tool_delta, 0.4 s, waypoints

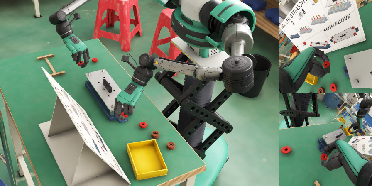R -218 978 1433, -1 100 0, 83 0 -56, 18, tips 14 30 124, 25 62 126, 6 63 125, -10 41 57, -21 40 52. L -10 965 1086, 0 100 0, 68 0 74, 17, tips 15 -29 124, 24 -61 125, 6 -63 125, -10 -41 58, -21 -40 53. Base. Camera 1053, 3 62 78, 100 -5 0

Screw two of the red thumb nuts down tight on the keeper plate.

R485537468500500468485t503515496i498492497m500494497r499501499l500501499 L562511478500499472485t502480493i498510496m499511496r500499498l500499499 B500500500
